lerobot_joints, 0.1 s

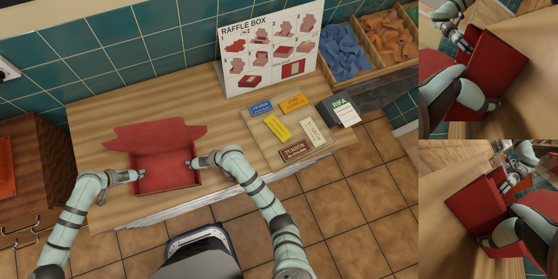R joints 21 22 -11 101 83 -88 -35, 468 -140 29, 30 9 -95, 17 98 14, 20, tips 14 28 105, 19 59 106, 3 61 105. L joints 44 37 -44 79 108 -66 -59, 506 92 15, 25 -16 -95, 15 98 -13, 22, tips 13 -22 105, 17 -57 105, 3 -57 106. Torso joints 309. Base. Camera 256 -112 1010, 28 -10 -95, -33 -94 1
{"right_j1.pos": 20.6, "right_j2.pos": 22.5, "right_j3.pos": -11.2, "right_j4.pos": 100.8, "right_j5.pos": 83.1, "right_j6.pos": -88.1, "right_j7.pos": -35.5, "right_grip.pos": 24, "right_thumb_x.pos": 13.6, "right_thumb_y.pos": 28.0, "right_thumb_z.pos": 105.0, "right_index_x.pos": 18.9, "right_index_y.pos": 59.3, "right_index_z.pos": 106.4, "right_middle_x.pos": 3.0, "right_middle_y.pos": 61.0, "right_middle_z.pos": 105.3, "left_j1.pos": 44.5, "left_j2.pos": 36.6, "left_j3.pos": -44.3, "left_j4.pos": 79.3, "left_j5.pos": 108.5, "left_j6.pos": -66.3, "left_j7.pos": -58.5, "left_grip.pos": 27, "left_thumb_x.pos": 13.5, "left_thumb_y.pos": -22.1, "left_thumb_z.pos": 104.6, "left_index_x.pos": 17.3, "left_index_y.pos": -56.7, "left_index_z.pos": 105.4, "left_middle_x.pos": 3.3, "left_middle_y.pos": -56.7, "left_middle_z.pos": 105.5, "t1.pos": 309.2, "forward.pos": 0.0, "left.pos": 0.0, "turn_left.pos": 0.0}

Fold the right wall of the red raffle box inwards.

{"right_j1.pos": 20.8, "right_j2.pos": 22.4, "right_j3.pos": -11.2, "right_j4.pos": 100.4, "right_j5.pos": 83.2, "right_j6.pos": -88.1, "right_j7.pos": -35.6, "right_grip.pos": 0, "right_thumb_x.pos": 13.6, "right_thumb_y.pos": 34.0, "right_thumb_z.pos": 104.0, "right_index_x.pos": 17.9, "right_index_y.pos": 41.3, "right_index_z.pos": 100.4, "right_middle_x.pos": 3.0, "right_middle_y.pos": 53.1, "right_middle_z.pos": 105.7, "left_j1.pos": 43.8, "left_j2.pos": 35.5, "left_j3.pos": -43.8, "left_j4.pos": 77.0, "left_j5.pos": 109.3, "left_j6.pos": -66.2, "left_j7.pos": -61.4, "left_grip.pos": 29, "left_thumb_x.pos": 16.7, "left_thumb_y.pos": -20.9, "left_thumb_z.pos": 105.4, "left_index_x.pos": 17.2, "left_index_y.pos": -56.6, "left_index_z.pos": 105.4, "left_middle_x.pos": 3.3, "left_middle_y.pos": -56.6, "left_middle_z.pos": 105.5, "t1.pos": 308.6, "forward.pos": 0.0, "left.pos": 0.0, "turn_left.pos": 0.0}
